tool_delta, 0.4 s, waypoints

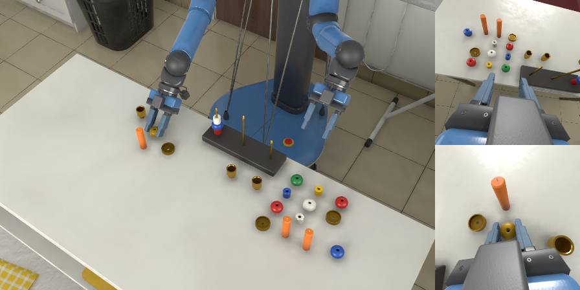R -249 1197 1021, -37 71 -60, -85 0 53, 34. L 229 1068 899, -40 70 -58, -82 0 57, 54. Camera 1217, -3 78 62, 100 4 0

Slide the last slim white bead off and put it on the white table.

R500500500500500500520 L500500500500500500500
